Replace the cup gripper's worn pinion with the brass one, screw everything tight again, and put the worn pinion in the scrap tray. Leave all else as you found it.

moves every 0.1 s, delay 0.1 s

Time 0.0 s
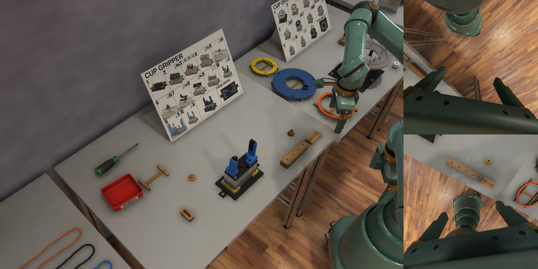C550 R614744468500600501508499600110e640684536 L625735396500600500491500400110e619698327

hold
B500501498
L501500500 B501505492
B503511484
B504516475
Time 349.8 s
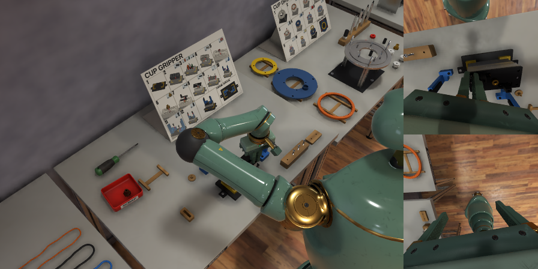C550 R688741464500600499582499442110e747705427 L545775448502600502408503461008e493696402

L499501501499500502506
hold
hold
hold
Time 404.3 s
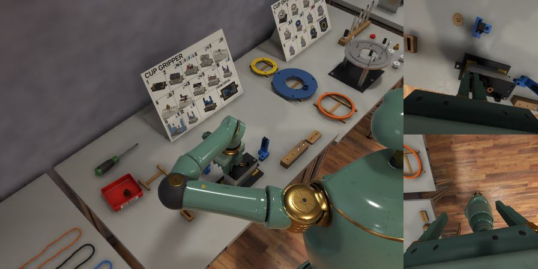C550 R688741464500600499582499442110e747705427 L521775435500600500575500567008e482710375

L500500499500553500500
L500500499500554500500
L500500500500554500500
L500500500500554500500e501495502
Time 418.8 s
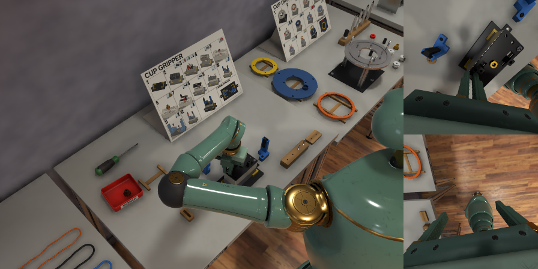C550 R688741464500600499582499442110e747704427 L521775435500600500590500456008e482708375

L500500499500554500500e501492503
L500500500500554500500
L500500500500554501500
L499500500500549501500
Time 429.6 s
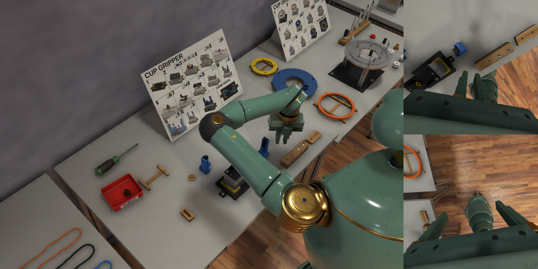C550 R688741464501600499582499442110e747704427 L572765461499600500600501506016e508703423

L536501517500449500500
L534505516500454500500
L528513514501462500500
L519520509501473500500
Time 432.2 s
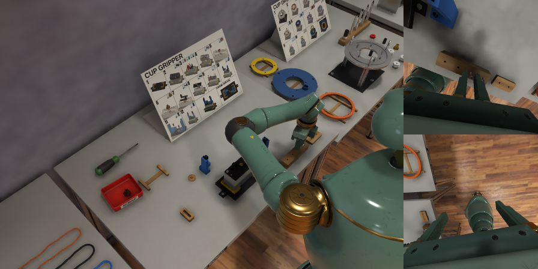C550 R688741464500600499582499442110e747704427 L591784471500600500554500584016e528722435

L500499500500500500485
hold
hold
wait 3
L500494499
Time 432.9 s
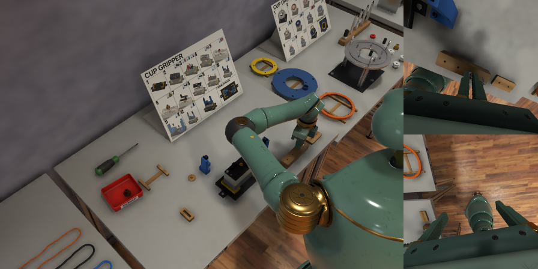C550 R688741464500600499582499442110e747704427 L591784471500600500554500584008e528722435

L500487499
L500477500
L499467501
L499460500
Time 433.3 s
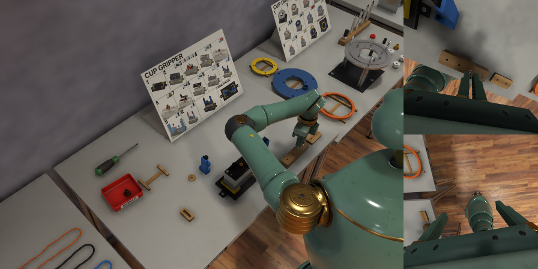C550 R688741464500600499582499442110e747704427 L591779471500600500554500584008e528718436

L498457498499499500500
L491461496499495500500
L482468494500490500500
L470479490500484500500
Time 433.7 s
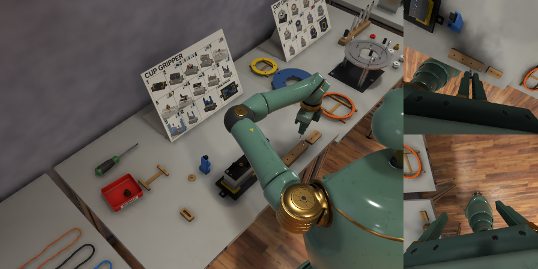C550 R688741464500600499582499442110e747704427 L589761471501600500551500586008e526708435

L461488486500478500500
L453494483499475501500
L448497481499472501500
L447498481499471500500
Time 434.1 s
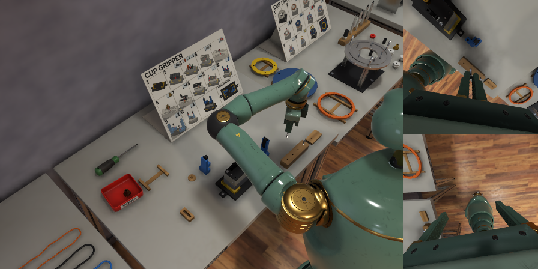C550 R688741464500600499582499442110e747705427 L573754465500600500522500598008e511705426

L445498480499471500500
L443502479499470501500
L444507479499469501500
L465511486500480500500
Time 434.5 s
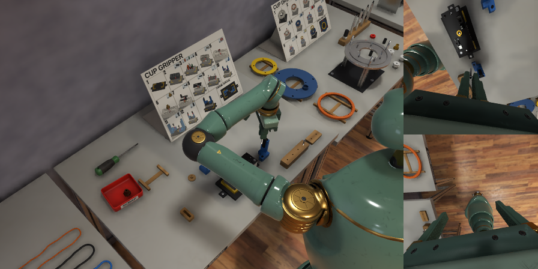C550 R688741464500600499582499442110e747705427 L548754457501600500477500597008e495707408

L489513495
L500512500
L501510501
hold
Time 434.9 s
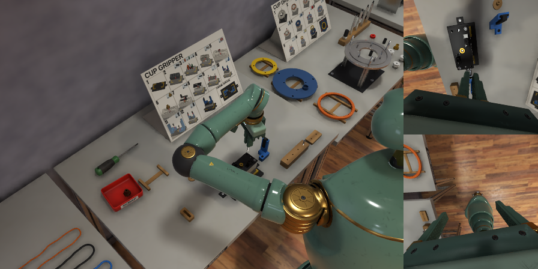C550 R688741464500600499582499442110e747704427 L540759454501600500460500592008e490711401

hold
L500500499
hold
hold
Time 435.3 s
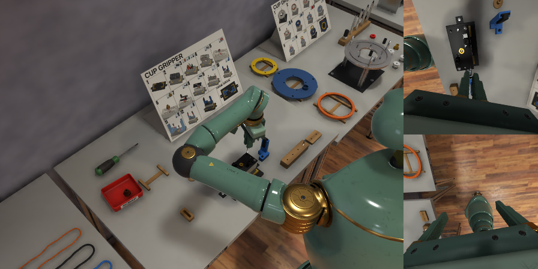C550 R688741464500600499582499442110e747704427 L539761454501600500460500592008e490712400

hold
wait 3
L500502500
L500505500499500500500
L500507500
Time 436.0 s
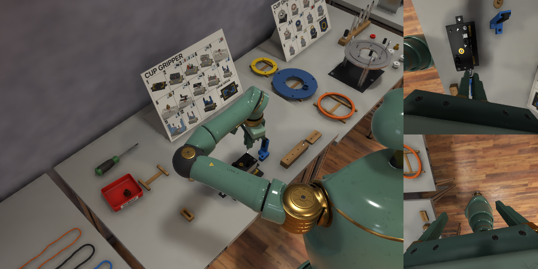C550 R688741464500600499582499442110e747704427 L539761454501600500460500592008e490712400

L500508500
L500507500
L500505500500500500500
hold
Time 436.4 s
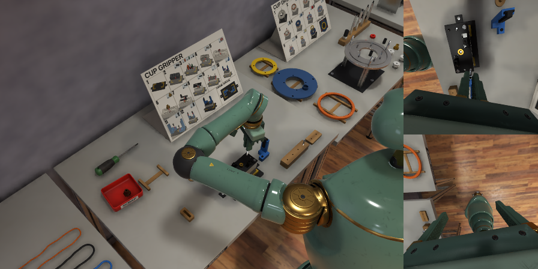C550 R688741464500600499582499442110e747704427 L539765454501600499460501592008e490714401

hold
L500500499
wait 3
L500503500
L500507500
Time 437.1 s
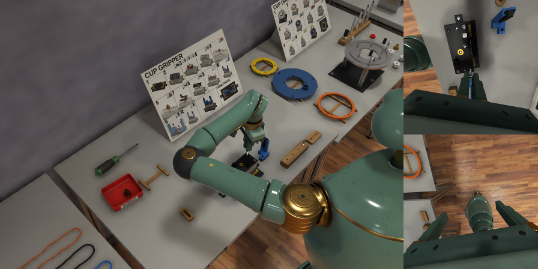C550 R688741464500600499582499442110e747704427 L539765454501600499460501592008e490714401

L500512500
L501516500
L501515500
L500513499
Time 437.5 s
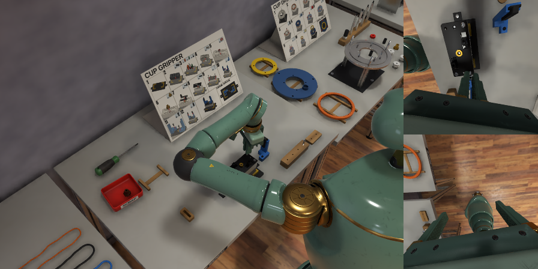C550 R688741464500600499582499442110e747704427 L539770454501600499460501592008e490717401

L500509499
L500505499
hold
L500501500
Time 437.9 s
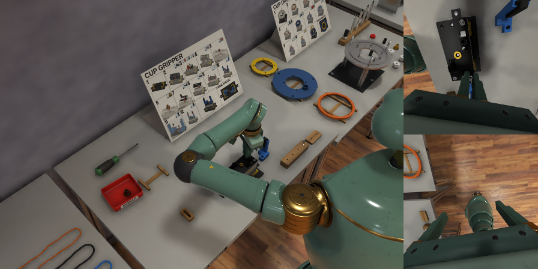C550 R688741464500600499582499442110e747704427 L539774454500600499460501592008e490719401

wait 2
L500501500500523500500
L500501500500546500500
L500501500500553499500
L500502500500554499500
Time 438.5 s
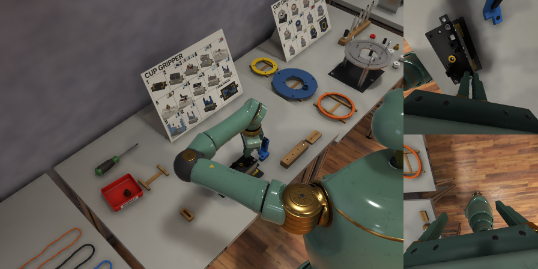C550 R688741464500600499582499442110e747704427 L540774454500600499494501600008e490717401

L500502499500555500500
L500502499500554500500
L500502499500553499500
L500501499500555499500
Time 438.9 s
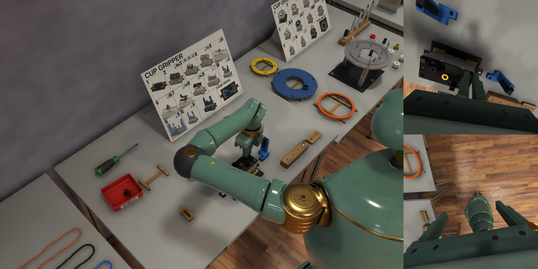C550 R688741464500600499582499442110e747704427 L540775454500600499569501572008e490713401

L500501499500555500500
L500501499500554500500
L500501499500554499500e501489501
L500501498500555499500
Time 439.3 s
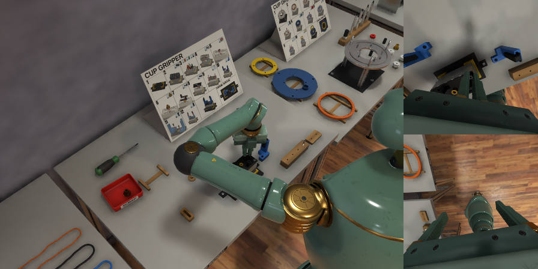C550 R688741464500600499582499442110e747704427 L540775454500600499600500498008e491710402

L499502499500555500500
L499502499500555500500
L499502499500554500500
L499501499500553500500
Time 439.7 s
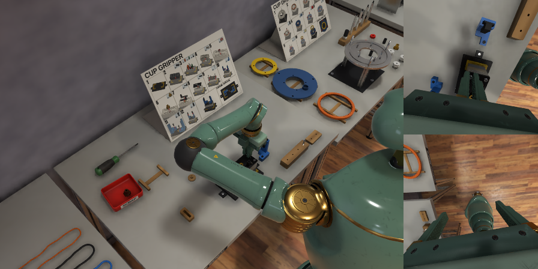C550 R688741464500600499582499442110e747705427 L539775454500600500565500424008e491706402

L499502499500554500500
L499502499500554500500
L499502499500554500500
L499502500499554500500
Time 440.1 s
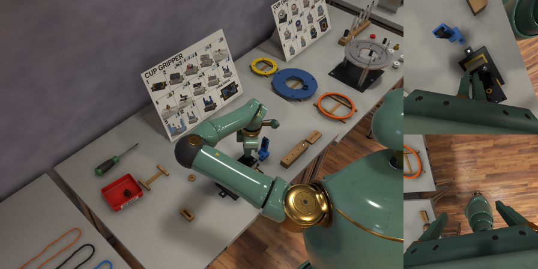C550 R688741464500600499582499442110e747705427 L539775454500600500488500401008e491703402

L498502500499554500500
L498502500500550499500
L498502500500531500500
L498502500500511500500
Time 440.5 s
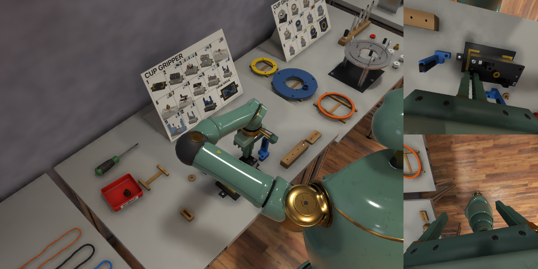C550 R688741464500600499582499442110e747705427 L539775454501600499420500440008e492700403

hold
hold
L499501500501499501515
L500500501501499501506
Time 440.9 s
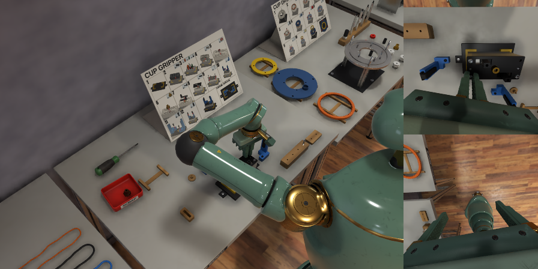C550 R688741464500600499582499442110e747705427 L539775454501600499415500448008e492700403

hold
hold
hold
hold
hold
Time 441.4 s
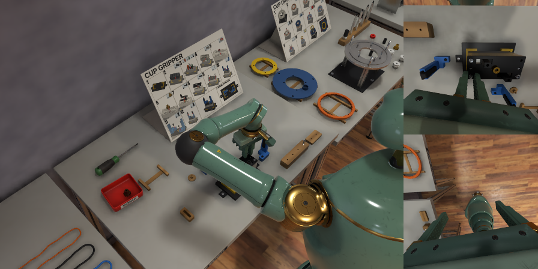C550 R688741464500600499582499442110e747705427 L539775454500600500415500447014e492700403

L500499499500477500500
L500499499500454500500e499502499
L500500499500448500500
L500500500501446500500
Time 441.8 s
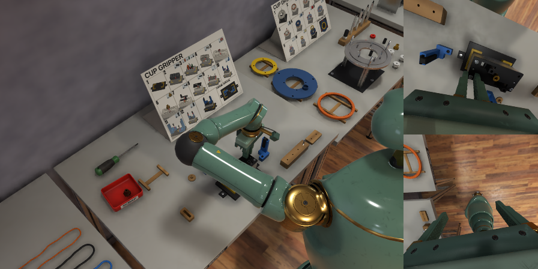C550 R688741464500600499582499442110e747705427 L539775454500600500446500416014e492701403

L500500500501446500500
L500500499500446500500
L500499500500446500500
L500499500500447500500
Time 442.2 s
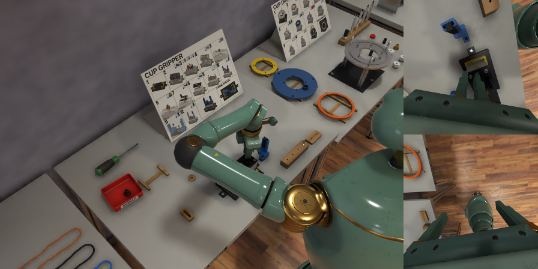C550 R688741464500600499582499442110e747705427 L539775453500600500526500404014e491704402

L500500500500447500500
L500500500500446500500
L500500500500446500500
L500500499500446500500e499505499
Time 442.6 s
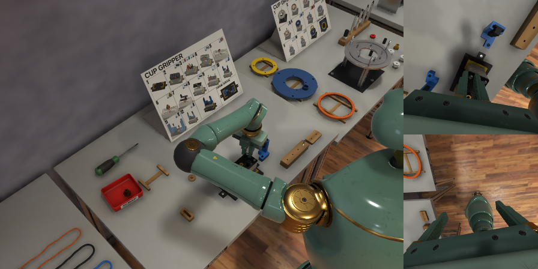C550 R688741464500600499582499442110e747705427 L539775454500600500589500454014e491708402

L500500499500446500500
L500500499501446500500
L501500500500447500500
L501499500500447500500
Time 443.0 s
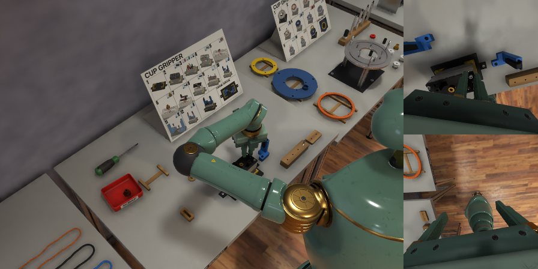C550 R688741464500600499582499442110e747705427 L540775453500600500594500535014e490711401

L500500500500446500500
L500500500500447500500
L500500500500446500500
L500500499500446500500
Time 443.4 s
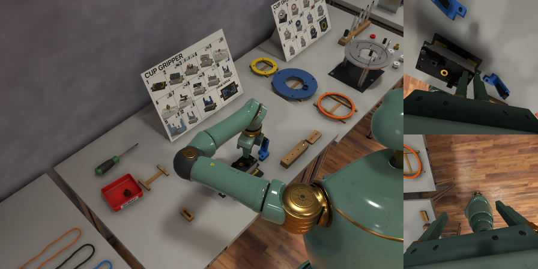C550 R688741464500600499582499442110e747705427 L540775454500600500538500593014e490715401

L500500499500446500500e500506499
L500499500500451500500
L500499500500470500500
L500500499500493500486
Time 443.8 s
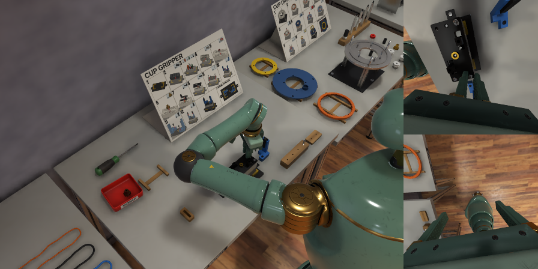C550 R688741464500600499582499442110e747704427 L540775454500600500463500593014e490718401

L500500500500522500500
L500500500500544500500
L500500500500553500500
L500500500500554500500
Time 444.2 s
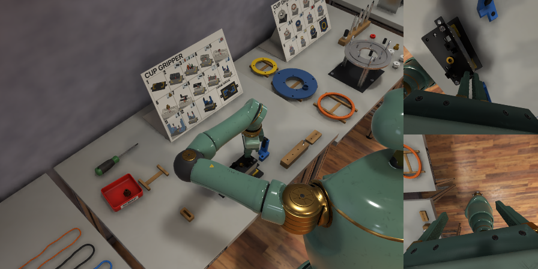C550 R688741464500600499582499442110e747704427 L540775454500600500504500600008e490717401

L500500500500554500500
L500500500500554500500
L500500500500554500500
L500500500501553500500
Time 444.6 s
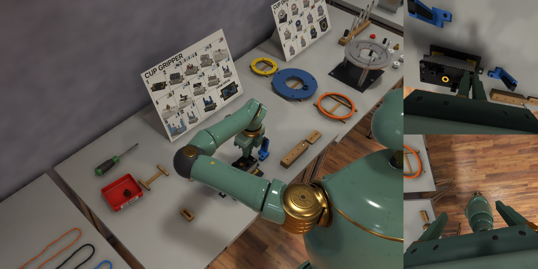C550 R688741464501600499582499442110e747704427 L540775454500600499576500564008e490714401

L500500500501554500500
L500500500500554500500
L500500500500554500500e501488501
L500500500500554500500
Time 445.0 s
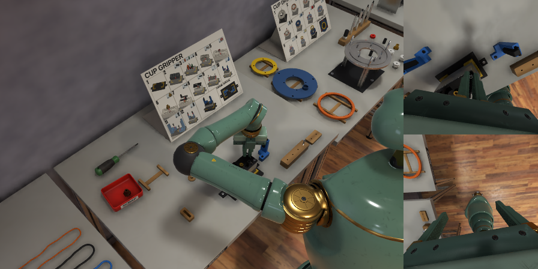C550 R688741464501600499582499442110e747704427 L540775453500600500599500487008e490710401

L500500500500554500500
L501500500500554500500
L501500500501554500500
L501500501501553500500
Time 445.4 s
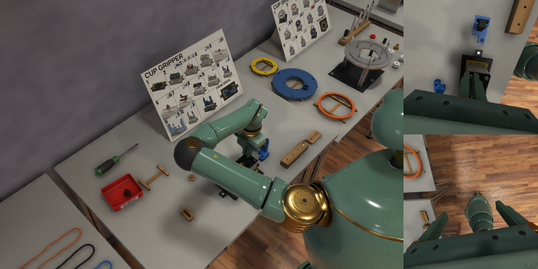C550 R687741464501600499582499442110e747704427 L539775453499600500557500418008e491706402

L501500500500553500500
L501500500500554500500
L501500500500553500500
L501499500500554500500
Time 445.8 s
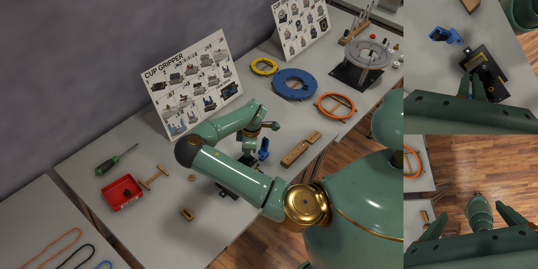C550 R688741464501600499582499442110e747704427 L539775454500600501478501403008e491703402

L501499500500554500500
L501499499500549500500
L500499499500530500500
L500499499500510500500
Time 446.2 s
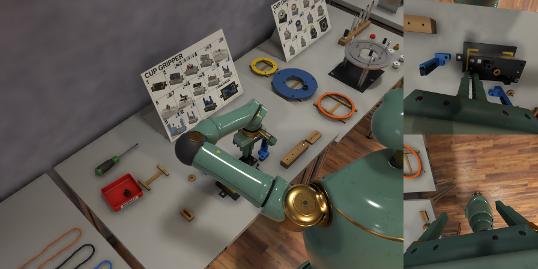C550 R688741464501600499582499442110e747704427 L539775454500600501417501444008e492700403

hold
hold
L500499500499477500514e501500502
L500499500499454500506
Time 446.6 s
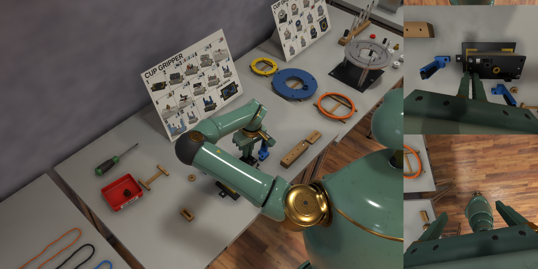C550 R688741464501600499582499442110e747704427 L539775454500600501417501444008e492700402

L500499500500446500500
L500500499500446500500
L500500499500447500500
L500500499500447500500
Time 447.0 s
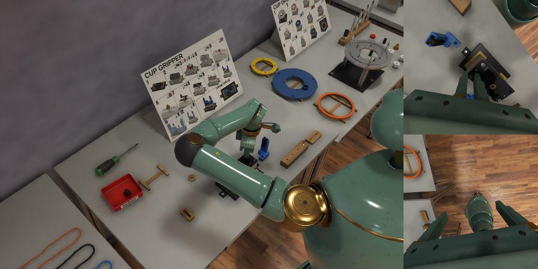C550 R688741464500600499582499442110e747705427 L539775454500600500485500401014e492702402

L501500500501446500500
L500500500500446500500
L500500499500446500500e500505500
L500500499500447500500
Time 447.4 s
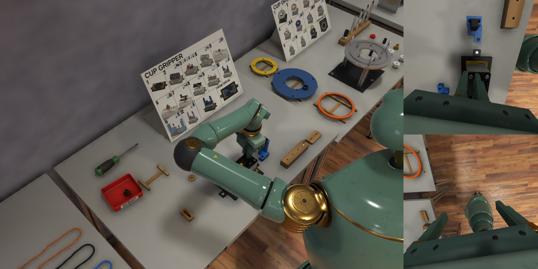C550 R688741464500600499582499442110e747705427 L539775454500600500563500422014e491706402

L500500500500447500500
L500500500500446500500
L500500500500446500500
L500500499500446500500
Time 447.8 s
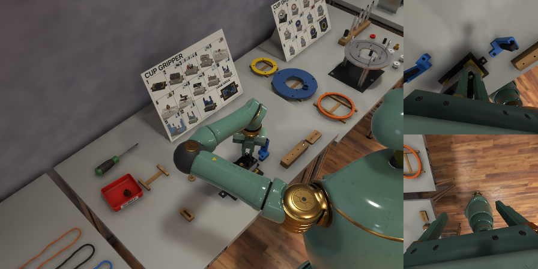C550 R688741464500600499582499442110e747705427 L540775454500600500600500494014e490709402

L500500499500447500500
L500500500500447500500
L500500500500446500500
L501500499500446500500e500506500
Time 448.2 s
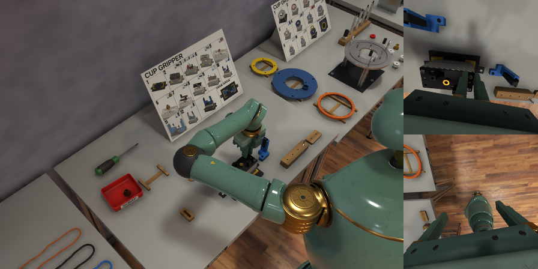C550 R688741464500600499582499442110e747705427 L540775454500600500572500570014e490713401

L501500499500447500500
L500500500500446500500
L500500500500446500500
L500499500500450500500
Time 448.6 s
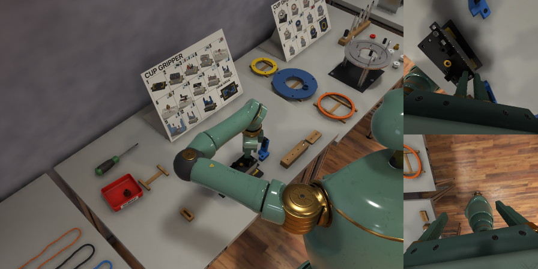C550 R688741464500600499582499442110e747705427 L540775454500600500497500600014e490717401

L500499500500469500500
L500500500500494500486
L500500500500522500500
L501500499500544500500
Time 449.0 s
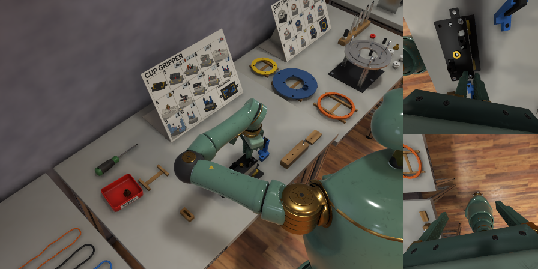C550 R688741464500600499582499442110e747705427 L540775455500600500467500594014e490719401

L501500499500553500500
L500500500500553500500
L500500500500554500500
L500500500500554500500e501488502
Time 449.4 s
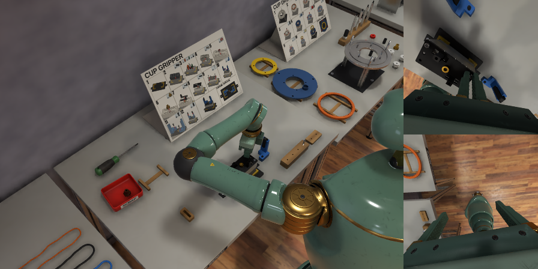C550 R688741464500600499582499442110e747705427 L540775454500600500544500590008e490716401

L500500500500554500500
L500500500501554500500
L500500500501554500500
L500499501500554500500
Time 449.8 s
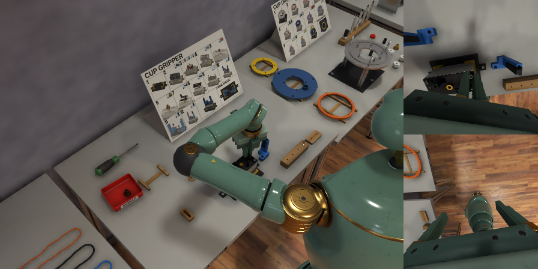C550 R688741464501600499582499442110e747705427 L540775453500600500596500527008e490711401

L500499501500553500500
L500499501500554500500
L500500501501554500500
L500500501501553500500
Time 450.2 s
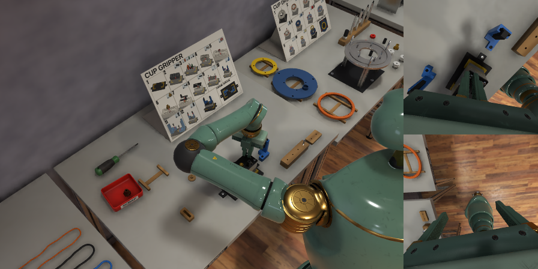C550 R688741464501600499582499442110e747705427 L539775453499600500585500448008e491708402

L500500501500554500500e502489502
L500500500500554500500
L500500500500554500500
L501500500500553500500
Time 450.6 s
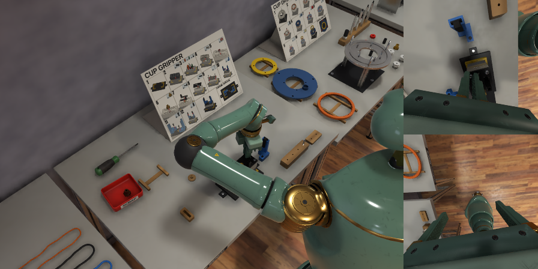C550 R688741464500600499582499442110e747705427 L539775454500600500519500402008e491704402

L501500500500554500500
L501499500500555500500
L500499500500554500500
L500499500500550500500
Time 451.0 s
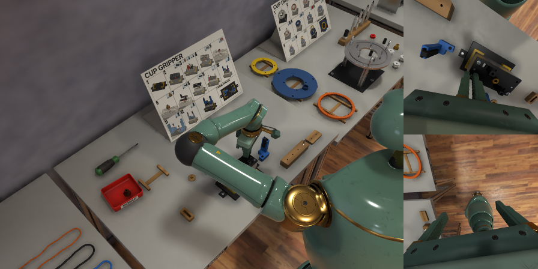C550 R688741464501600499582499442110e747705427 L539775454500600500440500420008e492701403

L500499500500531500500
hold
hold
hold
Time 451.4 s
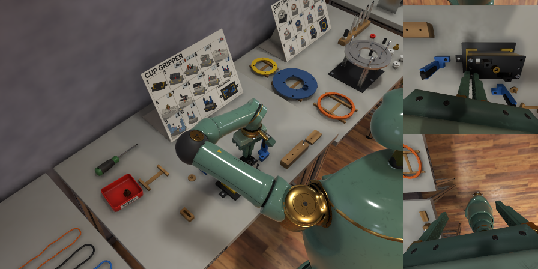C550 R688741464501600499582499442110e747705427 L539775454500600500415500448008e492700403

hold
hold
L500498499
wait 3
L500498499500477500514
L500498499500454500506
L500499499500448500500e499502499
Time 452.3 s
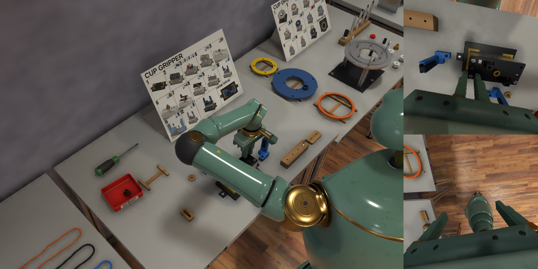C550 R688741464500600499582499442110e747705427 L539774454500600500430500428022e492700403

L500501500500446500500
L501500500500447500500
L501500499500446500500
L500499499500446500500
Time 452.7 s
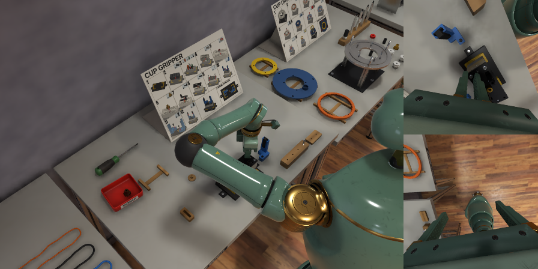C550 R688741464500600499582499442110e747705427 L539775454500600500506500400014e492702403

L499499500500447500500
L500500500500446500500
L500500500501446500500
L500500500501447500500
